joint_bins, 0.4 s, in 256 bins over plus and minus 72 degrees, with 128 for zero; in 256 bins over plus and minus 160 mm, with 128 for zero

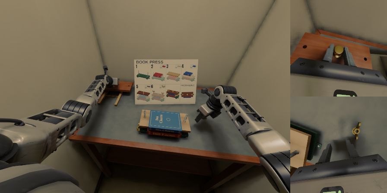R joints 60 -1 -40 38 39 -81 -29, 607 -63 59, 12 15 -98, 80 -60 0, 44. L joints 45 30 3 37 27 -32 -11, 661 561 88, 77 28 -57, 34 -94 0, 29. Torso joints 439. Base. Head 26 40. Camera 117 38 542, 69 34 -64, 44 -90 0

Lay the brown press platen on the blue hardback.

128 128 128 128 128 128 128 103 113 130 131 157 121 111 142 45 128 128 128 128 128 128
